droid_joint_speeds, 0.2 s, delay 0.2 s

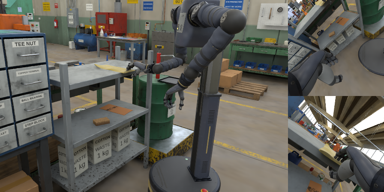R joints -15 18 -40 110 -81 -82 93, 400 -230 992, 57 -47 -68, 52 -43 74, 45, tips 15 17 124, 21 77 125, 4 77 126, -12 77 121, -27 78 109. L joints 31 88 -102 128 -9 -16 52, 204 299 928, -6 8 -99, -64 76 10, 44, tips 15 -17 124, 21 -76 125, 4 -76 125, -12 -77 122, -28 -79 109. Torso joints 898. Camera 561 1457 1375, -15 -94 -31, -99 15 4

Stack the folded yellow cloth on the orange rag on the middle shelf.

[0.06, 0.04, 0.08, 0.05, 0.10, 0.07, -0.08, 0.63, 0.001, 0.033, -0.005, 0.000, -0.016, -0.005, 0.000, 0.000, 0.000, 0.000, -0.019, 0.000, 0.000, -0.023, 0.000, 0.00, 0.00, 0.00, 0.00, -0.02, 0.01, 0.02, 0.54, 0.000, 0.000, 0.000, 0.000, 0.000, 0.000, 0.000, 0.000, 0.000, 0.000, 0.000, 0.000, 0.000, 0.000, 0.000, 0.000]
